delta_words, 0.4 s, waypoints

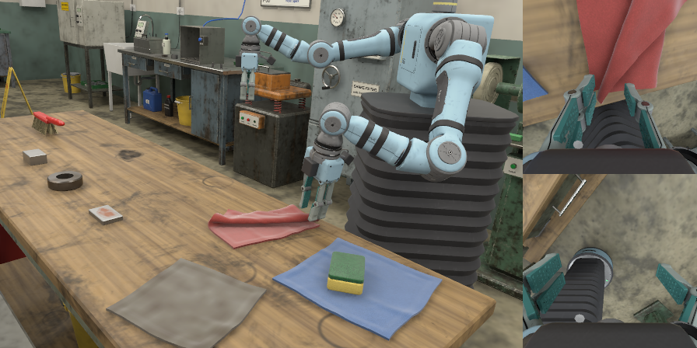R -29 277 1536, 0 100 0, 4 0 100, 120. L 144 437 995, -12 98 17, -53 -20 82, 41. Camera 484, 2 34 94, 100 -5 0

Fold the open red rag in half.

R right 0 tipaway 0 open 1 L left 42 up 33 away 4 tipnear 4 cw 8 tipleft 5 open 7
